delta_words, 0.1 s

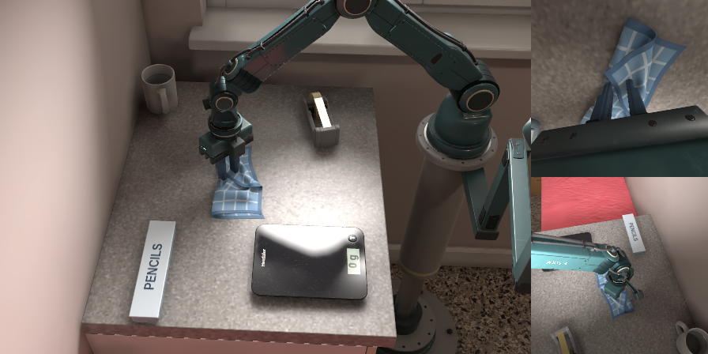R -85 1031 949, 0 100 0, 75 0 66, 23. Camera 1909, 0 74 67, 100 0 0

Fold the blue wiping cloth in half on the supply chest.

R right 1 up 1 away 1 close 10
